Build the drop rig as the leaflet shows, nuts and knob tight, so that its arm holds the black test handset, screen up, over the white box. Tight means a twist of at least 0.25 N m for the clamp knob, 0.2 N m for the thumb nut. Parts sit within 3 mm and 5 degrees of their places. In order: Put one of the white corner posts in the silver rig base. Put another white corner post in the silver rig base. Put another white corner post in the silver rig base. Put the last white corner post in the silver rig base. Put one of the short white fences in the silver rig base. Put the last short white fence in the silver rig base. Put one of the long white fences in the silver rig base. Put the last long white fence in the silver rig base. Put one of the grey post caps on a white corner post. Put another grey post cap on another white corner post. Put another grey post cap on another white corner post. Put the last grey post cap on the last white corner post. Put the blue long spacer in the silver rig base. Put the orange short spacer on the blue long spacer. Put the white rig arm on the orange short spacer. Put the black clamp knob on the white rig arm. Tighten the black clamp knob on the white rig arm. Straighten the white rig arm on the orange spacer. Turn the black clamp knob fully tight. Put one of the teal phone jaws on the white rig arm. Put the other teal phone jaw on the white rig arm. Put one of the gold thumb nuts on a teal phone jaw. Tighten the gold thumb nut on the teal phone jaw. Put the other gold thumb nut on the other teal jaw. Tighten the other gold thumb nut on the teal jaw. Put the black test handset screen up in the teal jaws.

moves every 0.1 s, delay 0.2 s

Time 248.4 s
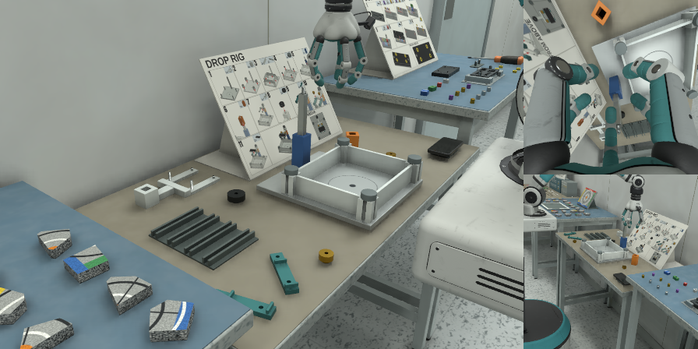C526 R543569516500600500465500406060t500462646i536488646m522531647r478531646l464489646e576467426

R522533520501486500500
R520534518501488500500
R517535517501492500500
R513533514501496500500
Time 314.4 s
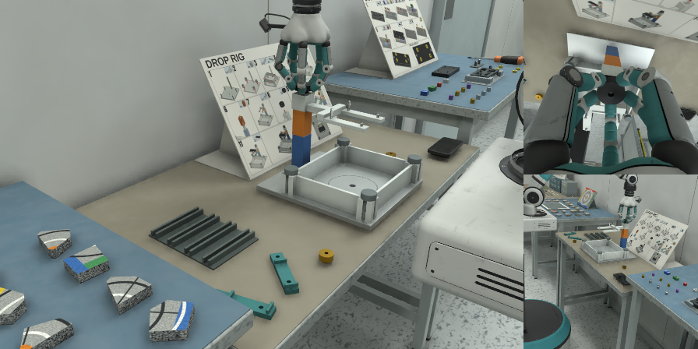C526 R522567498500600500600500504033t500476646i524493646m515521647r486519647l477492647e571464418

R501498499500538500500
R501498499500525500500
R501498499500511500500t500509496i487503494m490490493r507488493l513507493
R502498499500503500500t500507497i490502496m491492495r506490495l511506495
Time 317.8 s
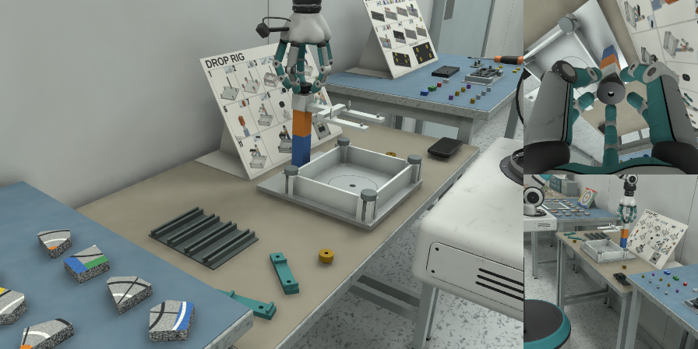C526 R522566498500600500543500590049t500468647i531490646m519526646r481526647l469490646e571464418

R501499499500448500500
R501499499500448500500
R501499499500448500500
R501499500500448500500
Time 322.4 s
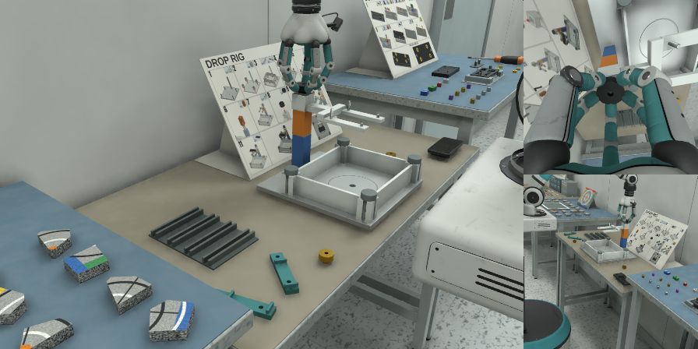C526 R522566498500600500466500406032t500475647i524492646m514519646r486519646l477493646e571464418

R502499500500552500500
R502499499500552500500
R502499499500553500500
R502500499500553500500
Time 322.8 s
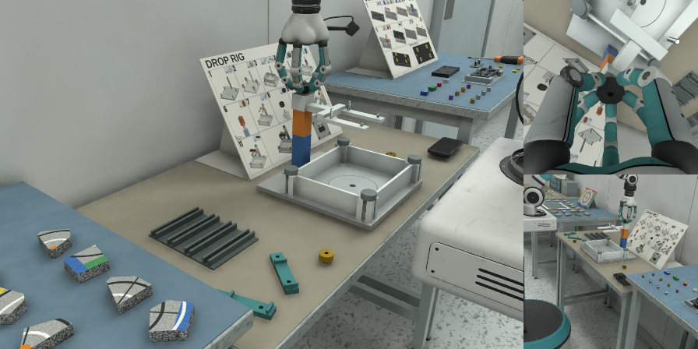C526 R522566499500600500410500457032t500476647i524492646m514519646r486520646l477493646e571464418

R502500499500552500500
R502500499500552500500
R502500499500552500500
R502500499500552501500i485503493l515501493
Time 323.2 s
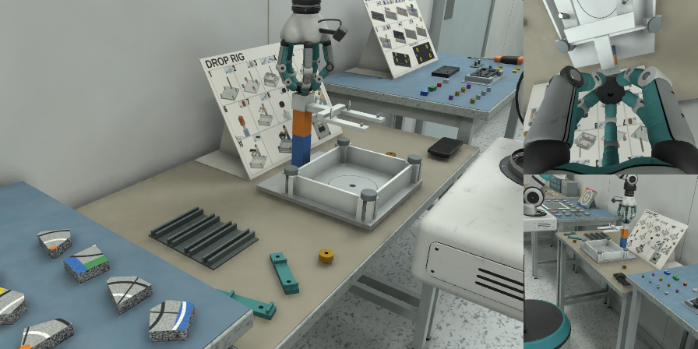C526 R522567499500600500406500534032t500476647i524493646m514519646r486520646l477493646e571464418

R502500499500552501500
R501500499500552500500
R501499499499552500500
R501499499499552500500
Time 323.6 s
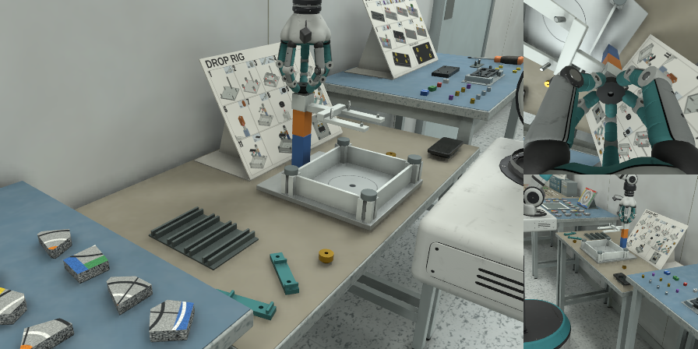C526 R522567499499600501457499590032t500476647i524492646m514519646r486520646l477493646e571464418

R501499499500552500500
R501499499500552500500
R501499499500552500500
R501499499500552500500
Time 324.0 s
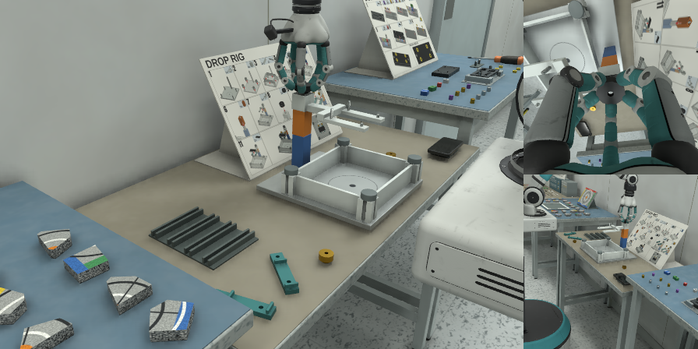C526 R522567499500600500533500594032t500476647i524492646m514519646r486520646l477493646e571464418

R501499500500552500500
R501499500500553500500
R500499500500553500500
R500499500501552500500
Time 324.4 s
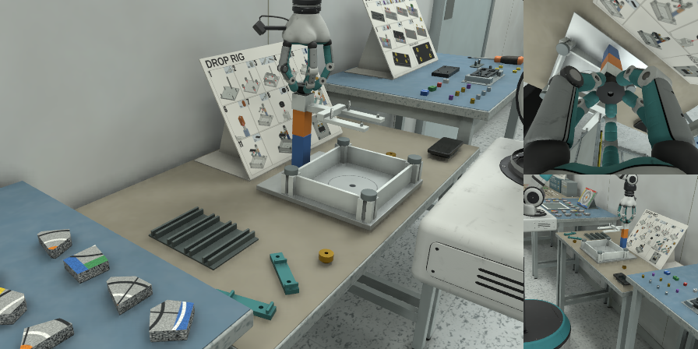C526 R522567499500600500590500544032t500476647i524492646m514519646r486520646l477493646e571464418

R500498500501552500500
R500498500500548500500
R500498500500539501500
R501498500500526501500
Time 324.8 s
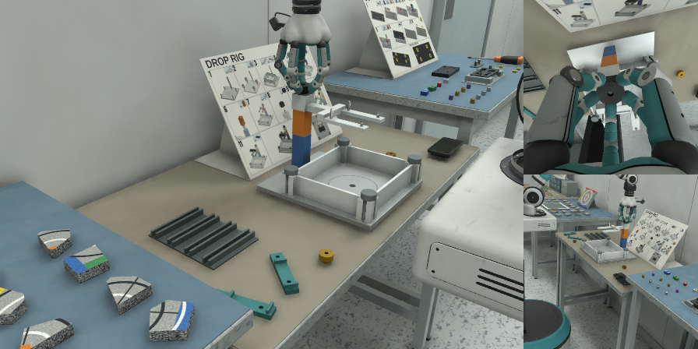C526 R522567499500600500591500458032t500476647i524492646m514519646r486520646l477493646e571464418

R501498500500513500500
Rm490489493r509487493l515500494
hold
hold
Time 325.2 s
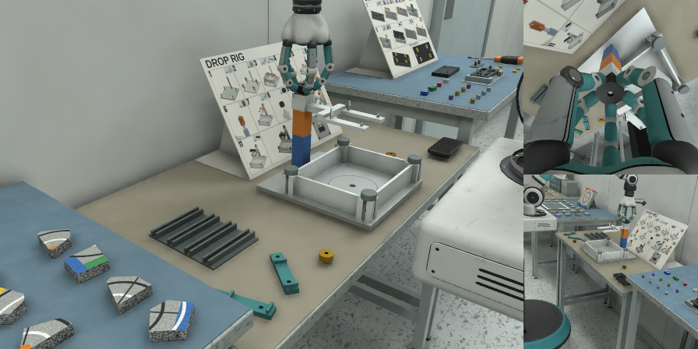C526 R522567499500600500573500432032t500476647i524492646m514519646r486519646l477493646e571464418

Rt500507497i491502496m494493496r506492496l510500496
Rt500501499i498500499m499499499r501499499l502500499
R500499500t500499500i501500500m501500500r500501500l499500500
Rm501500500
Rt500499500i501499500m501500500
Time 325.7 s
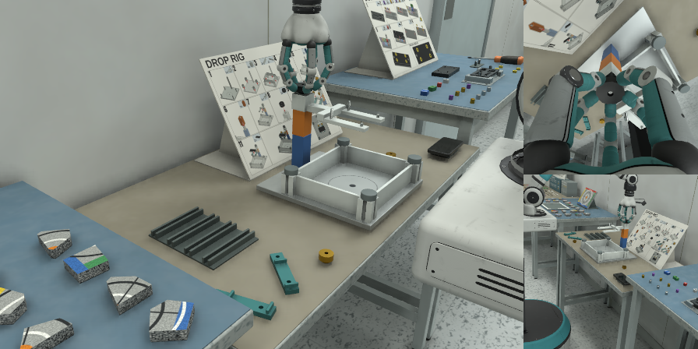C526 R522567499500600500573500431034t500475647i525492646m514520646r485520647l476492647e571464418

Rt500499500m501500500r500500499l499499500
Rt500496500i504498500m502503500r498503500l496498500
Rt500494500i506498500m504506500r496506500l494497500
Ri505498500r496505500
Ri502499500m502503500l497499500
Rr499501500
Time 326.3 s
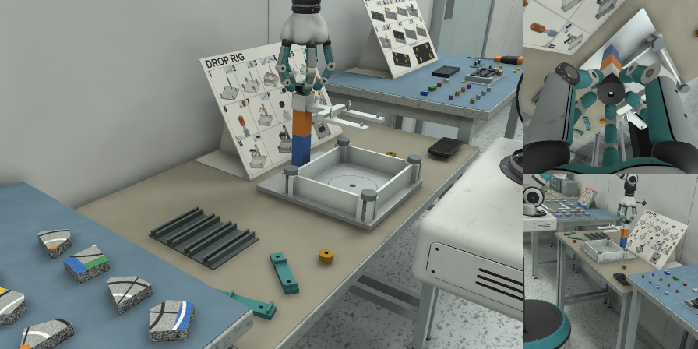C526 R522567499500600500573500431045t500469647i530490646m518524647r482525647l471491647e571464418

hold
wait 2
R501499500500496500500
R501499500500485500500
R501499499501472500500
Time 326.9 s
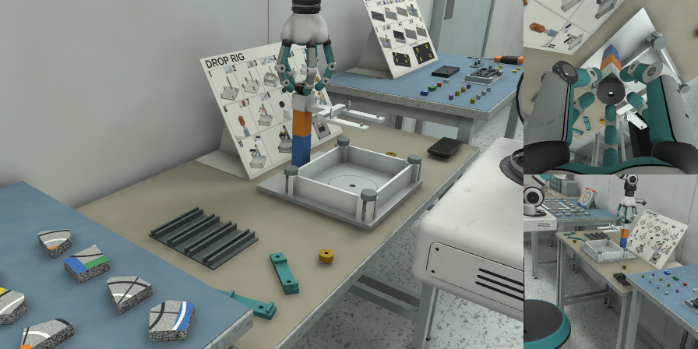C526 R522567499500600500573500432049t500468647i531490646m519526647r481527647l469490647e571464418

R501500499501460500500
R501499499500452500500
R501499500499449500500
R501499500500448500500
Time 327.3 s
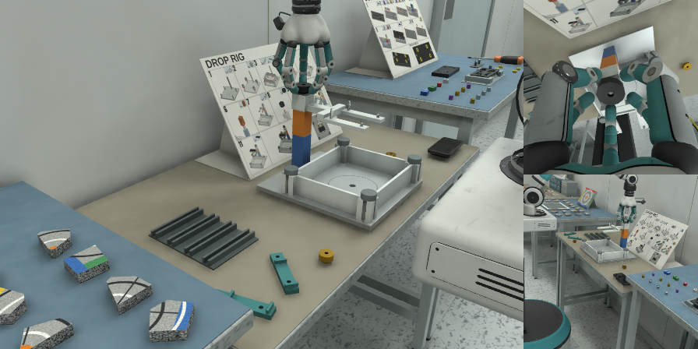C526 R522567499500600501596500473049t500468647i531490646m519526647r481527647l469490647e571464418

R501499499500448500500
R501499499500448500500
R501499499500448500500
R501499499500448500500
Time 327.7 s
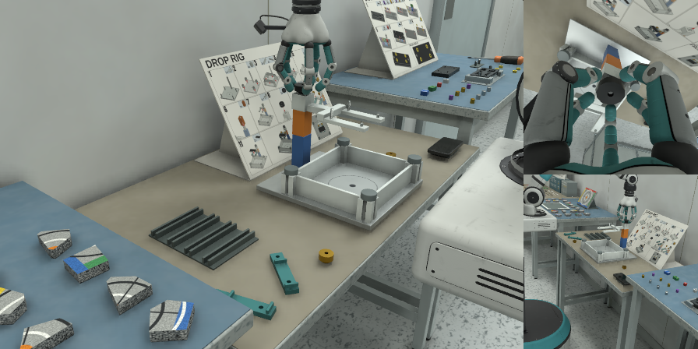C526 R522567499500600500587500549049t500468647i531490646m519526647r481527647l469490647e571464418

R501499500500448500500
R501499500500448500500
R501499500500448500500
R501499499500448500500
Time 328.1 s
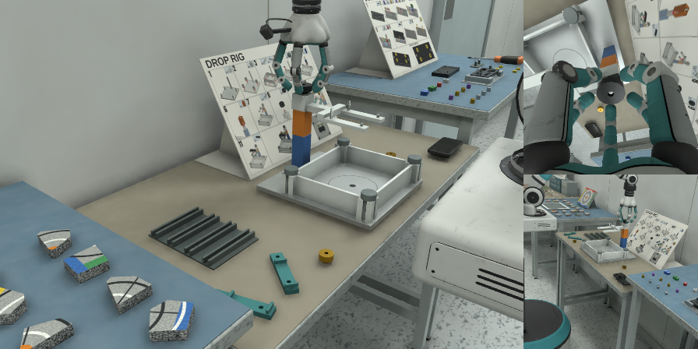C526 R522567499500600500518500598049t500468647i531490646m519526647r481527647l469490647e571464418

R501499499500448500500
R501499498500448500500
R501499499500448500500
R501499499500448500500
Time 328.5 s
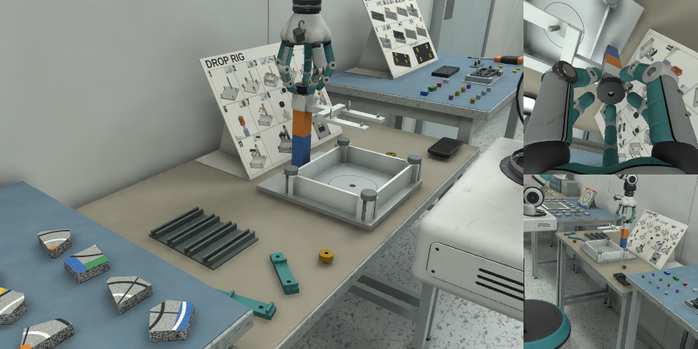C526 R522567498500600500451500587049t500468647i531490646m519526647r481527647l469490647e571464418

R501499500500448500500
R501499500500448500500
R501499500500448500500
R500499500500448500500
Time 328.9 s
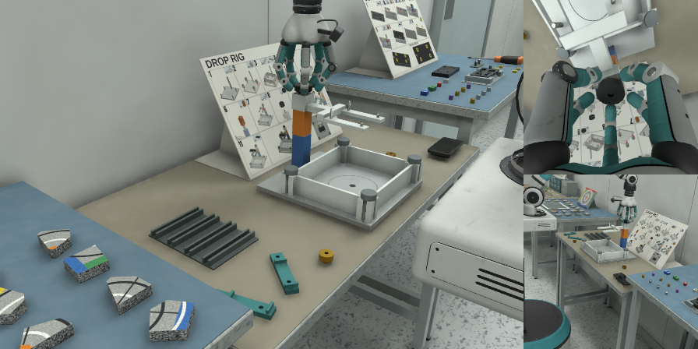C526 R522566498500600500404500527049t500468647i531490646m519526647r481527647l469490647e571464418

R500499499501448500500
R501499499501448500500
R502499499500448500500
R501499500500448500500
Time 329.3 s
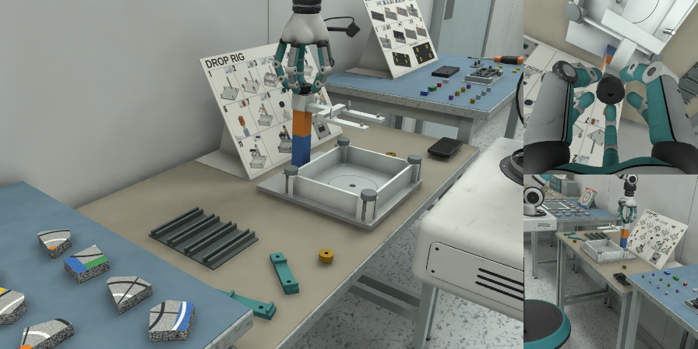C526 R522567498500600500413500451049t500468647i531490646m519526647r481527647l469490647e571464418

R500499500500448500500
R500499499501448500500
R501499499501450500500
R501499499500459500500
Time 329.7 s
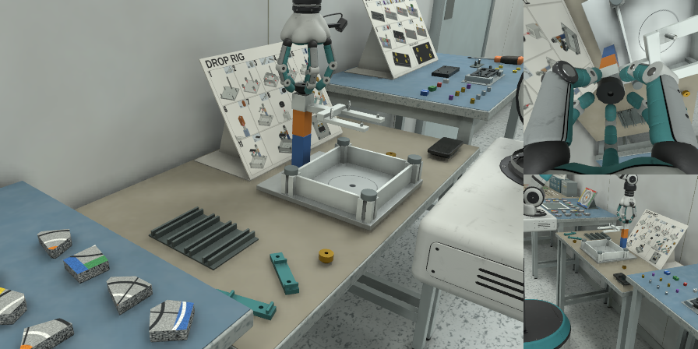C526 R522566499500600500472500404049t500468647i531490646m519526647r481527647l469490647e571464418

R501499500500470500500
R501499500500483500500
hold
hold
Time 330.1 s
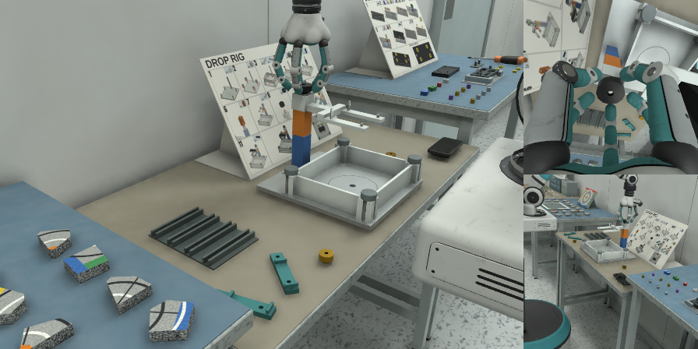C526 R522566499500600500527500404049t500468647i531490646m519526647r481527647l469490647e571464418

Rt500502500i499501500m499498500r501498500l502501500
Rt500506500i496502500m497496500r503495500l505502500
Rm497496500r503495500
Rt500506500i496501500m497496500r504495500l505501500
Rt500506500i495501500m497496500r504495500l506501500
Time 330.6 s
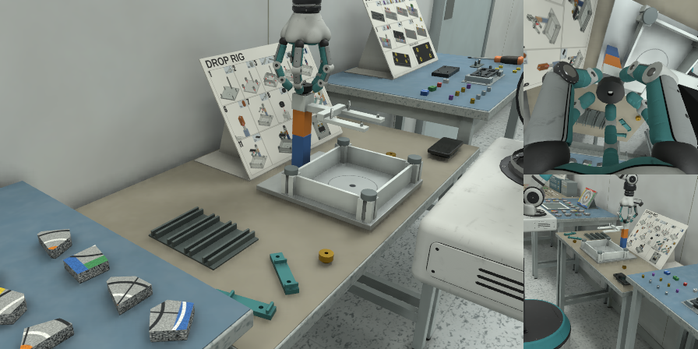C526 R522566499500600500529500404046t500470647i530490646m518525647r481525647l471491647e571464418

Rt500500499m497496500r504495500l505501500
Ri495501500m497495500r501499499l506502500
Ri495502500m500499499l501500499
Rt500505499i497501499m497497498r504495498l505502498
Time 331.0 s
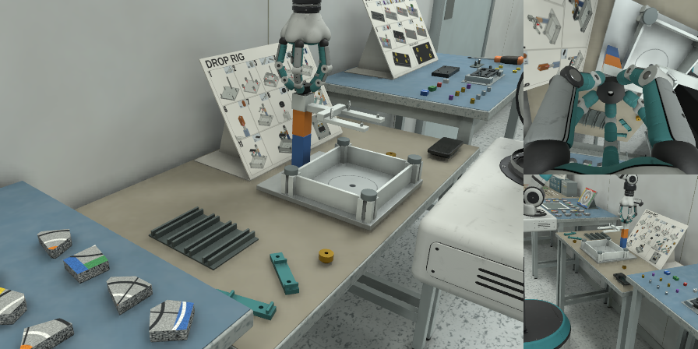C526 R522566499500600500529500404036t500474648i525492647m515521647r485521648l476492647e571464418

R501501500t500509497i492503495m494492495r507490495l510504494
R501501499500502500500t500510496i490504494m492490494r509488494l513505493
R501501499500510500500t500510496i490504494m492489494r508488493l513505493
R501501499500521500500t500510496i488504494m491489494r508487493l514505493
R501500499500535500500t500511496i487505494m490488493r508485493l516505493
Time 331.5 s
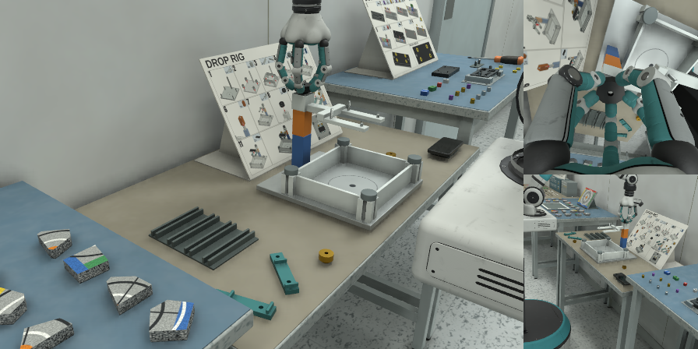C526 R522566499500600500528500404034t500474647i523492646m514520647r486520647l477492647e571464418

R501500499500546500500t500512495i486506493m490487492r509484492l516505492
R501500499500550500500i487506493
R501500499500551500500r508484492
R501500499500551500500
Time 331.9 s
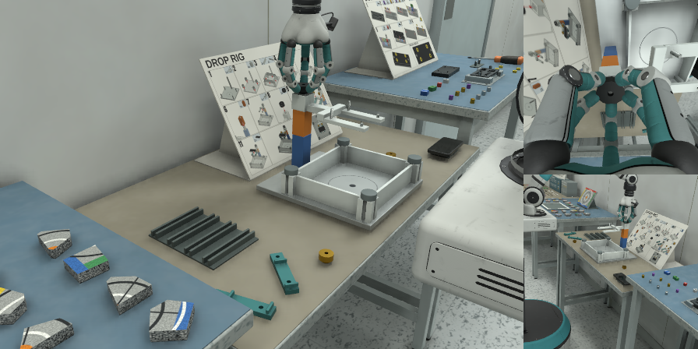C526 R522567498500600500480500402033t500475647i523492646m514519646r486520647l477493647e571464418

R501500499500551500500
R501500499499551500500
R501500499499550501500
R501500499500550500500
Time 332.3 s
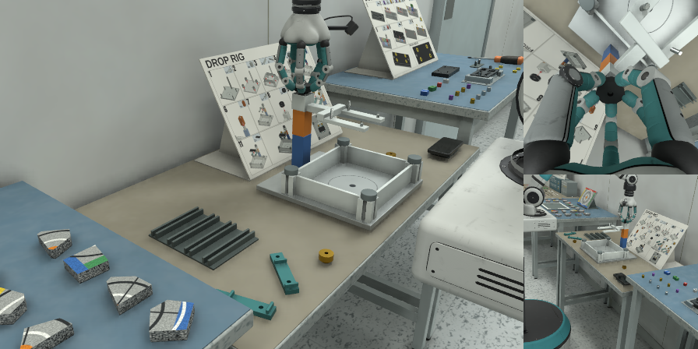C526 R522567498500600501418501443033t500475647i523492646m514519646r486520647l477493647e571464418

R501500499500551500500
R501499500500551500500i487507494l517504492
R502499500500551501500
R501499500500551501500
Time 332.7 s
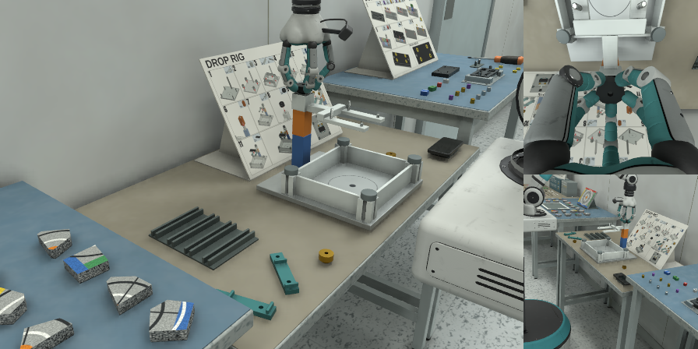C526 R522567499500600501401500516033t500475647i523492646m514519646r486520647l477493647e571464418

R501499500499551500500
R501499500499550500500
R501499499500550501500
R501499499501551501500
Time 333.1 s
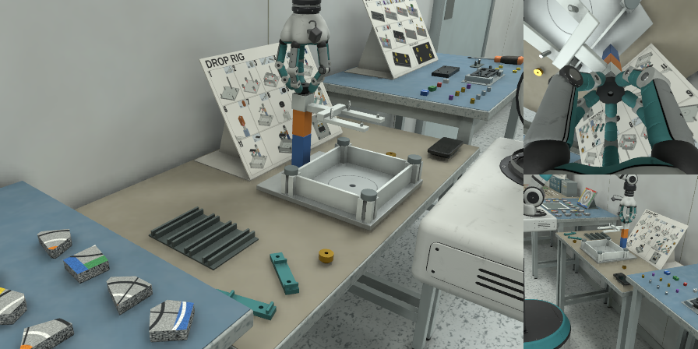C526 R522567499500600500440500580033t500475647i523492646m514519646r486520647l477492647e571464418

R501499499500551500500i487506493r507483492
R501499499500550500500
R501499499500549500500
R501499499500540501500
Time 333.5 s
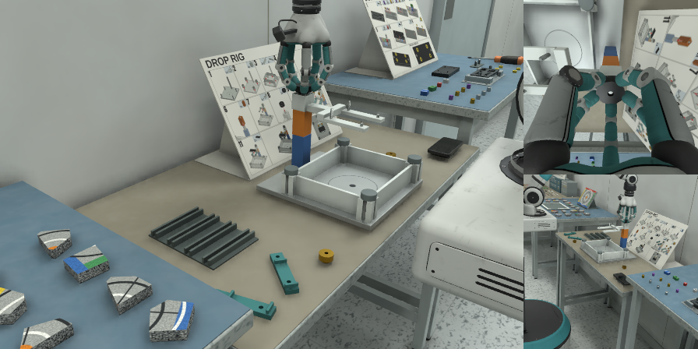C526 R522567499500600500511500599033t500475647i523492646m514519646r486520647l477492647e571464418

R501499499500529501500
R501499499500516500500t500510496i489506494m492489494r506485493l514504493
Rt500509496i491505495m493491495r505486494l513504494
Rt500510496i489506494m492489494r506485493l515504493
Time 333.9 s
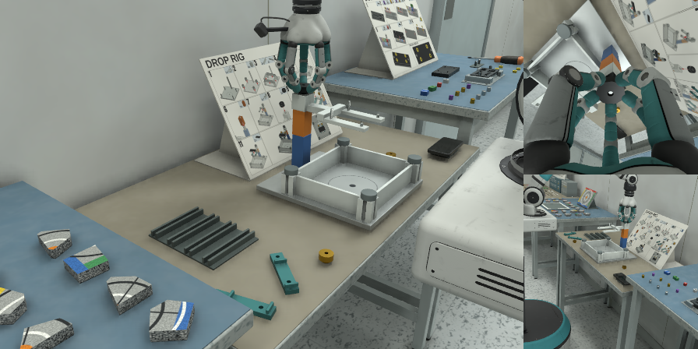C526 R522567499500600500565500576033t500475647i523492646m514520646r486520647l477492647e571464418

Rt500509496i490505495m493490495r505486494l513504494
R501500499500501500500
R501500499500506500500t500508496i491505495m493491495r505487494l512504494
R501499499500513500500t500509496i490505495m493490495r505486494l513504494
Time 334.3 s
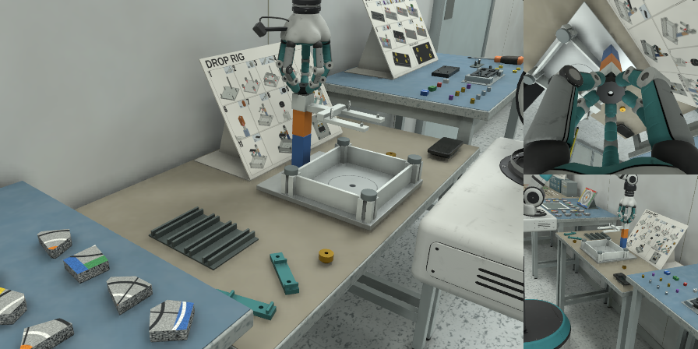C526 R522567499500600500569500573034t500475647i523493646m514520647r486520647l477492647e571464418

R501499499500521500500t500510496i489505494m492489494r506485493l515504493
R501500499500527500500t500511495i487506493m491487493r507484492l516505492
R501499499500530501500m491487492r507483491l517505491
R501499499500531501500t500512495
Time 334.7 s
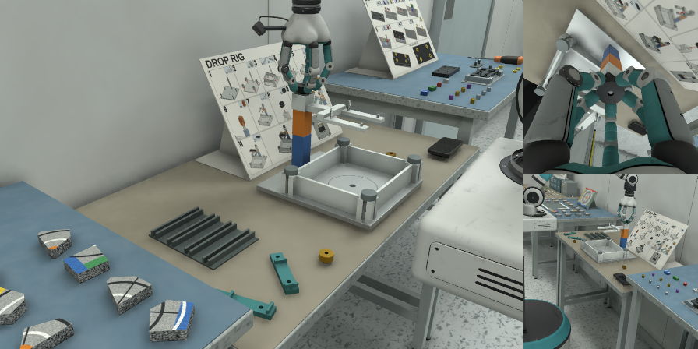C526 R522567499500600500584500554034t500475647i523492646m514520647r486520647l477492647e571464418

R501499499500531500500
R501499499500530500500
R501499499501530500500
R501499499501530500500t500510495i489506494m492489494r505485493l514505493
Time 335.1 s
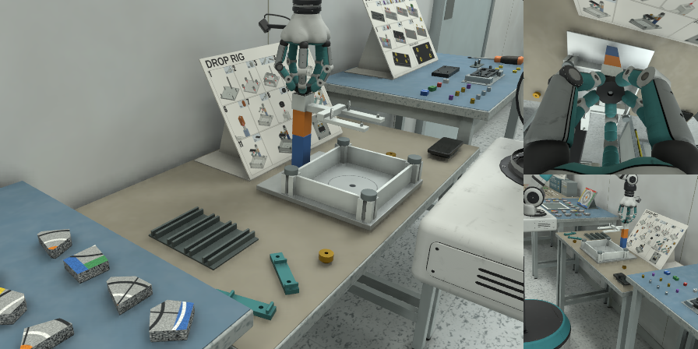C526 R522567499500600500600500506033t500475647i523492646m514519646r486520647l477492647e571464418

R501500499500530500500t500508496i491505495m494491495r504487494l512504494
R501500499500531500500
R500500499500531500500t500509496i490505495l513505494
R500499499500529500500t500511495i489506494m493490494r506486493l515506492
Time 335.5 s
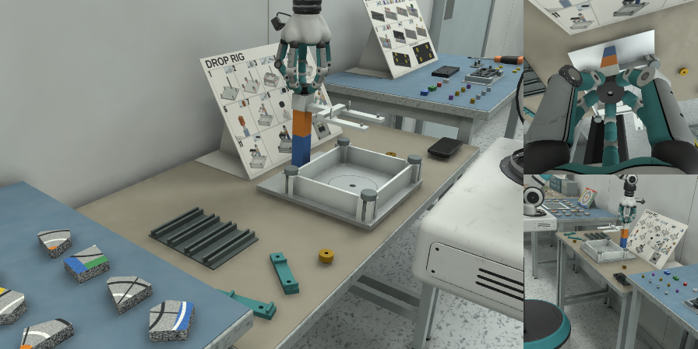C526 R522567499500600500592500461033t500474647i523492646m514519646r485519647l477492647e571464418

R500499499500524500500t500512495i487506493m492488493r506484492l516506492
R501499499500517500500t500511496i489506494m493489494r506486493l514505493
R501499499500509500500t500509496i490505495m494491495r505487494
Ri491505496m494491496r504487495l512505494
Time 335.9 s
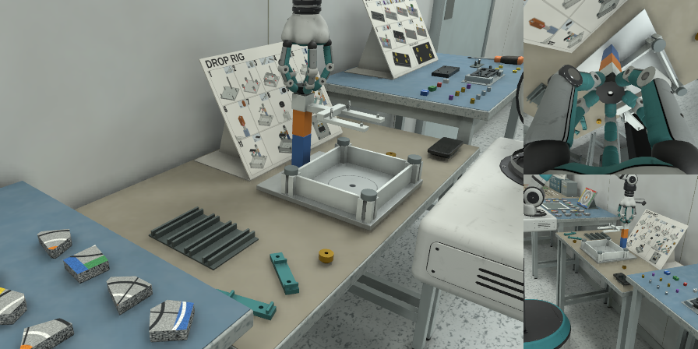C526 R522567499500600500574500433033t500474647i523492646m514519646r486520647l477492647e571464418

Rt500509496
Ri490505495m494491495r505487494l513505493
Rt500508497i492504496m495492496r504489495l511504495
Rt500503499i497501499m498497499r501496499l504501499
Rt500499500i501500500m500501500r500501500l499500500
Rr499501500
Rt500499500i501500500m501501500
Rr499501500l499500500
Rt500497500i503499500m502502500r498502500l497499500
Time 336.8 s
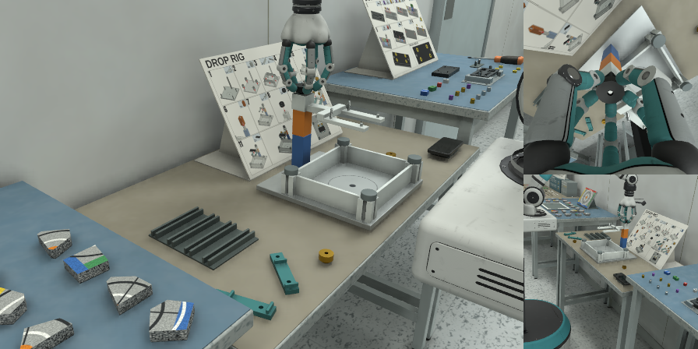C526 R522567498500600500570500429038t500472647i525491647m515521647r485521648l475491647e571464418

Rt500494499i507498499m504506499r495506499l492498499
Rt500494499i507498499r496505499l494498499
Rt500498500i504499501m503504500l496499500
Ri501500501r499501500
Rt500501500
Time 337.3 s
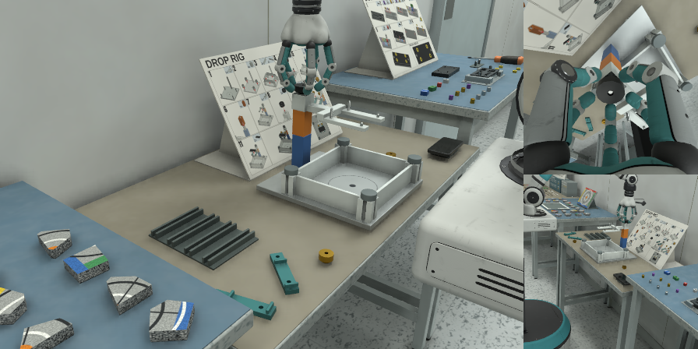C526 R522567498500600500570500429050t500467647i532489646m519526646r481526647l469490647e571464418

R501499500500498500500
R501499500500489500500
R501499500500477500500
R501499500500463500500
R501499499500453500500
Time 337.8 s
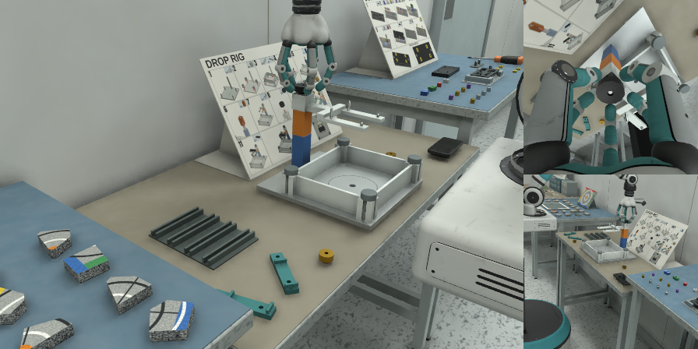C526 R522567499500600500575500434050t500467646i531490647m519526647r480526647l469490647e571464418

R501500499500449500500
R501500500500448501500
R501500500500448501500
R501499499500448500500
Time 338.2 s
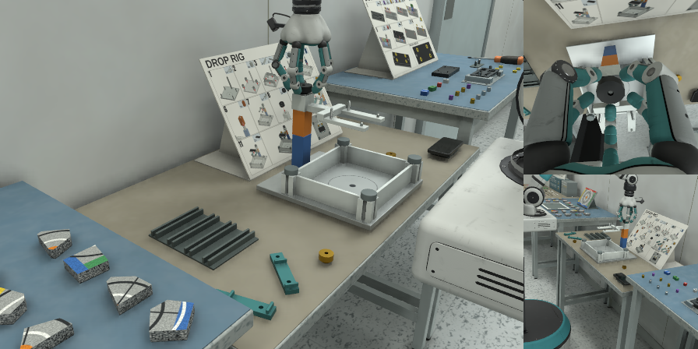C526 R522567498500600500600500503050t500467646i531490647m519526647r480526647l469490647e571464418

R501499499500448500500
R501499500500448500500
R501499500500448500500
R501499499500448500500
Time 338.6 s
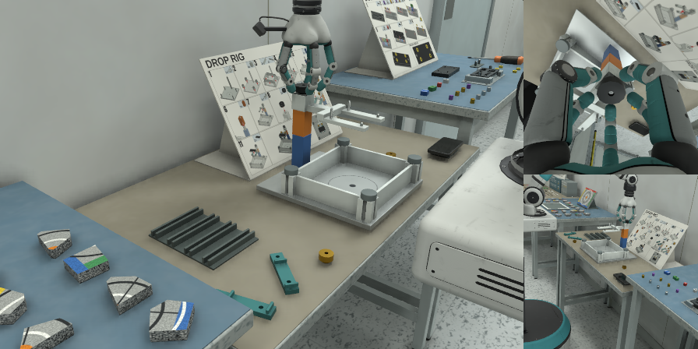C526 R523567498500600500569500573050t500467646i531490647m519526647r480526647l469490647e571464418

R501499499500448500500
R500499499500448500500
R500499499500448500500
R500499500500448500500
